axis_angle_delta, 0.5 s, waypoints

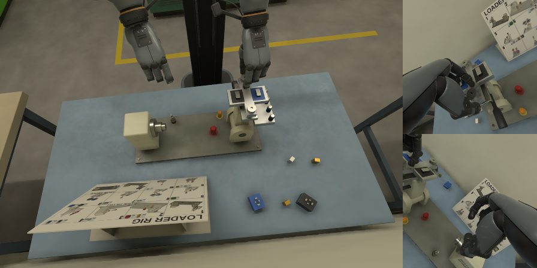R 500 -171 317, 0 0 -100, 97 26 0, 17, tips 17 23 107, 26 69 109, 6 44 75, -13 40 66. L 510 68 278, 0 -1 -100, -99 -11 0, 21, tips 17 -21 124, 26 -72 125, 6 -44 74, -13 -40 66. Base. Camera 881 -75 752, -40 -1 -92, 10 99 -5

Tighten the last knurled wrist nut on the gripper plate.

right position: 0.0 0.0 0.0; rotation: -0.07 0.28 -0.96 0.1; gripper: 1.6; thumb: 0.0 0.0 0.0; index: 0.0 0.0 0.0; middle: 0.0 0.0 -0.1; ring: 0.0 0.0 0.0
left position: 0.0 0.0 0.1; rotation: 0.04 -0.01 1.00 18.3; thumb: 0.0 0.0 0.0; index: 0.0 0.0 0.0; middle: 0.0 0.0 0.0; ring: 0.0 0.0 -0.1
base: 0.0 0.0 0.0
